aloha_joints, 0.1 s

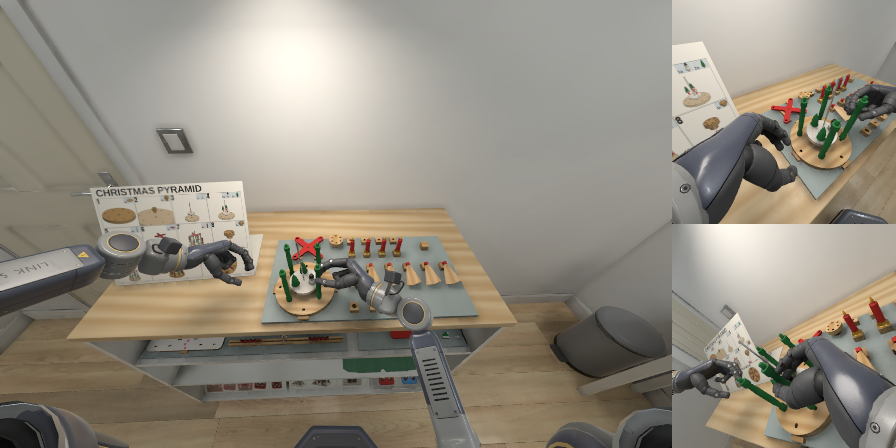R joints 25 -1 -35 106 62 -49 23, 450 44 136, 0 98 -19, 100 0 -2, 11, tips 16 34 124, 24 60 125, 7 60 125, -10 43 56, -22 42 50. L joints 77 103 -116 100 -23 31 152, 452 241 141, -15 -55 -82, -96 27 0, 31, tips 15 -24 124, 24 -70 125, 6 -70 125, -10 -40 66, -21 -39 60. Torso joints 626. Base. Camera 116 2 614, 74 0 -67, 1 -100 0
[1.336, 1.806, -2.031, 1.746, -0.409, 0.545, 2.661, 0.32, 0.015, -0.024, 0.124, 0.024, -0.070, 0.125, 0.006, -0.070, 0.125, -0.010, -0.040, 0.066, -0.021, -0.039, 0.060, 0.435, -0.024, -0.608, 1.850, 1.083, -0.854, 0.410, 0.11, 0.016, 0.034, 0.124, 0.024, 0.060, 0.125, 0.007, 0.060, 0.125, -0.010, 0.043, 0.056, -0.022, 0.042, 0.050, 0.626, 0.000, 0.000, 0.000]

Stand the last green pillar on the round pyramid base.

[1.336, 1.806, -2.031, 1.746, -0.409, 0.545, 2.661, 0.32, 0.015, -0.024, 0.124, 0.024, -0.070, 0.125, 0.006, -0.070, 0.125, -0.010, -0.041, 0.066, -0.021, -0.039, 0.060, 0.435, -0.028, -0.607, 1.844, 1.090, -0.851, 0.398, 0.00, 0.017, 0.046, 0.121, 0.023, 0.054, 0.124, 0.006, 0.054, 0.122, -0.011, 0.043, 0.056, -0.021, 0.042, 0.050, 0.626, 0.000, 0.000, 0.000]
